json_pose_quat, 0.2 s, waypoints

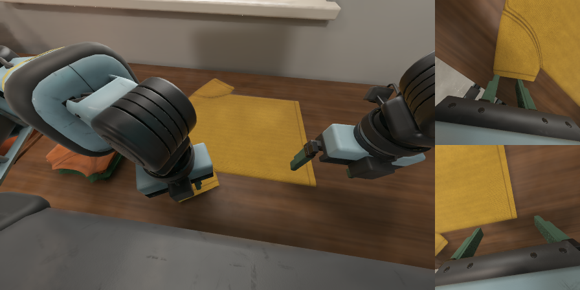R 396 -200 825, 8 0 -100, -1 -100 0, 110. L 323 89 795, 0 0 -100, 46 -89 0, 36. Base. Head 8 57. Camera 237 10 1115, 54 8 -84, 14 -99 0
{"right": {"position": [0.396, -0.200, 0.825], "rotation": [0.000, -0.999, 0.004, -0.038], "gripper": 0.110}, "left": {"position": [0.323, 0.089, 0.795], "rotation": [0.001, 0.971, 0.238, -0.001], "gripper": 0.036}, "base": [0.000, 0.000, 0.000], "head": [0.138, 0.993]}

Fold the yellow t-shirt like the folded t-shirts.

{"right": {"position": [0.396, -0.200, 0.798], "rotation": [0.001, -0.999, 0.004, -0.042], "gripper": 0.062}, "left": {"position": [0.325, 0.090, 0.780], "rotation": [0.000, 0.972, 0.237, -0.001]}, "head": [0.135, 0.993]}
